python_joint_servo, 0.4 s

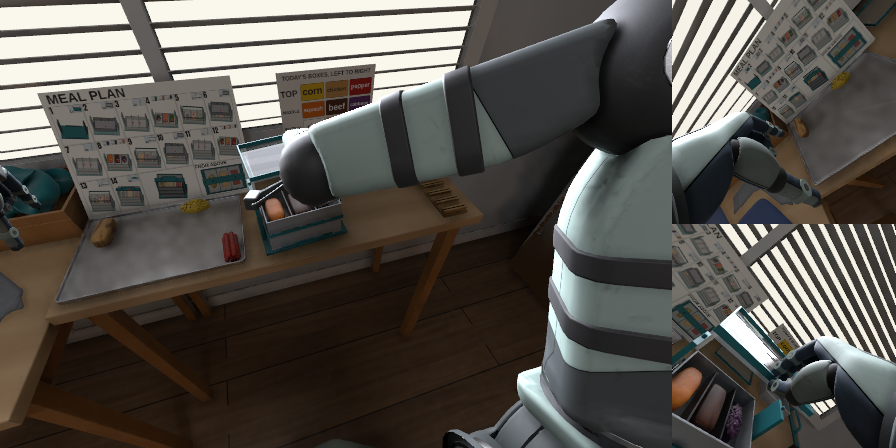R joints 154 10 46 115 57 21 11, 560 -101 220, 52 -9 -85, 85 -8 52, 0, tips 12 33 104, 20 43 105, 6 46 106, -8 36 47. L joints 167 20 9 97 28 -30 -20, 538 300 232, -1 0 -100, -100 -10 0, 54, tips 12 6 104, 13 -83 106, 5 -36 62, -8 -34 55. Torso joints 639. Base. Head -20 46. Camera 125 -22 514, 66 -24 -72, -33 -94 0
right.servo_j([2.683, 0.181, 0.805, 2.006, 0.989, 0.359, 0.200])
right.gripper.move(0.000)
right.move_thumb(0.012, 0.033, 0.104)
right.move_index(0.020, 0.043, 0.105)
right.move_middle(0.006, 0.046, 0.106)
right.move_ring(-0.008, 0.036, 0.047)
left.servo_j([2.912, 0.355, 0.159, 1.691, 0.482, -0.516, -0.353])
left.gripper.move(0.054)
left.move_thumb(0.012, 0.006, 0.104)
left.move_index(0.013, -0.083, 0.106)
left.move_middle(0.005, -0.036, 0.062)
left.move_ring(-0.008, -0.034, 0.055)
torso.move(0.639)
base.move(0.000, 0.000, 0.000)
head.move(-0.341, 0.799)

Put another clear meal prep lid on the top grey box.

right.servo_j([2.681, 0.187, 0.801, 2.008, 0.986, 0.363, 0.198])
right.move_thumb(0.016, 0.045, 0.099)
right.move_index(0.017, 0.034, 0.101)
right.move_middle(0.005, 0.039, 0.102)
left.servo_j([2.908, 0.350, 0.163, 1.689, 0.482, -0.517, -0.349])
left.move_thumb(0.012, 0.006, 0.105)
left.move_index(0.012, -0.085, 0.105)
left.move_middle(0.005, -0.037, 0.062)
base.move(-0.007, 0.021, -0.042)
